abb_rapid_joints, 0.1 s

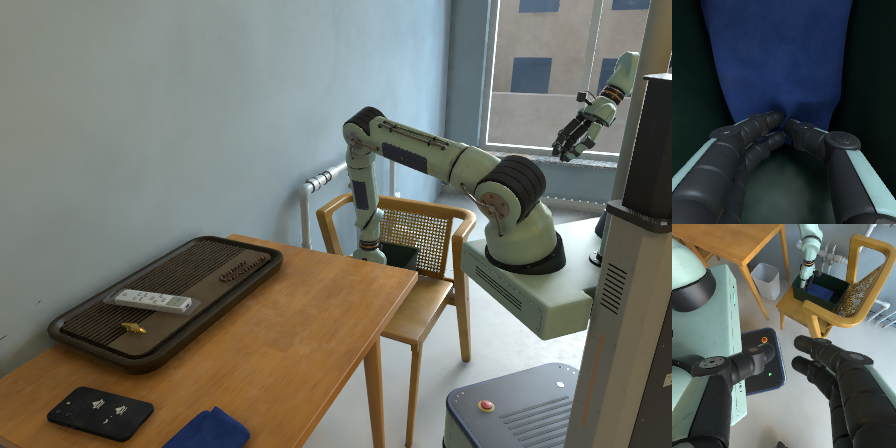R joints -35 -17 -35 141 -5 56 -4, 326 -158 972, 7 60 -80, 96 -26 -11, 23, tips 0 -23 176, 15 22 178, -15 21 178. L joints 25 64 3 96 -69 27 73, 549 362 487, -1 0 -100, -70 -71 1, 0, tips 0 10 177, 15 -9 178, -15 -10 178. Torso joints 399. Camera -782 873 1384, 87 -26 -41, -30 -95 -4
T_ROB_R: MoveAbsJ [-35.3,-16.5,-35.1,141.4,-5.2,56.4,-3.9], vmax, fine, tool0;
T_ROB_R: g_MoveTo 22.6;
T_ROB_R: Set_thumb [0.0,-23.4,176.4];
T_ROB_R: Set_index [15.2,22.0,177.7];
T_ROB_R: Set_middle [-15.2,21.4,177.5];
T_ROB_L: MoveAbsJ [25.1,64.2,2.6,96.0,-69.0,27.4,72.6], vmax, fine, tool0;
T_ROB_L: g_MoveTo 0.0;
T_ROB_L: Set_thumb [0.0,10.2,177.1];
T_ROB_L: Set_index [15.2,-8.7,178.4];
T_ROB_L: Set_middle [-15.2,-9.6,178.1];
Set_torso [399.2];

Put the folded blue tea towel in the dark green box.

T_ROB_R: g_MoveTo 22.5;
T_ROB_R: Set_thumb [0.0,-23.3,176.4];
T_ROB_R: Set_index [15.2,22.7,177.8];
T_ROB_R: Set_middle [-15.2,21.3,177.5];
T_ROB_L: MoveAbsJ [25.1,64.5,2.3,96.0,-69.1,26.9,73.0], vmax, fine, tool0;
T_ROB_L: Set_thumb [0.0,0.2,172.6];
T_ROB_L: Set_index [15.2,-1.7,175.8];
T_ROB_L: Set_middle [-15.2,-2.7,175.3];
